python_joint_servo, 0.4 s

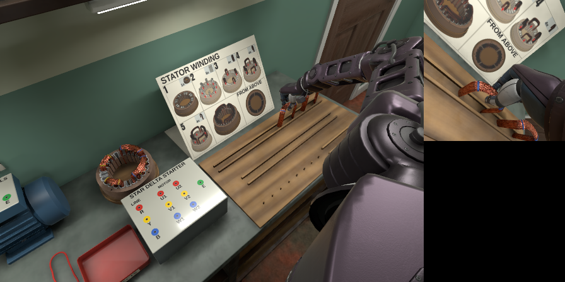R joints 102 103 -144 63 138 -17 -47, 238 -685 80, -4 -9 -99, 90 -43 0, 4, tips 12 25 106, 14 47 106, 6 37 63, -8 34 55, -18 33 50. Torso joints 737. Base. Camera 161 58 674, 32 -59 -74, -90 -43 -4
arm.servo_j([1.782, 1.790, -2.520, 1.094, 2.404, -0.290, -0.813])
arm.gripper.move(0.004)
arm.move_thumb(0.012, 0.025, 0.106)
arm.move_index(0.014, 0.047, 0.106)
arm.move_middle(0.006, 0.037, 0.063)
arm.move_ring(-0.008, 0.034, 0.055)
arm.move_little(-0.018, 0.033, 0.050)
torso.move(0.737)
base.move(0.000, 0.000, 0.000)

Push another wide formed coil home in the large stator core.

arm.servo_j([1.782, 1.790, -2.521, 1.094, 2.404, -0.290, -0.813])
arm.gripper.move(0.000)
arm.move_thumb(0.013, 0.034, 0.103)
arm.move_index(0.014, 0.041, 0.104)
arm.move_middle(0.006, 0.037, 0.059)
arm.move_ring(-0.008, 0.034, 0.053)
arm.move_little(-0.017, 0.033, 0.048)
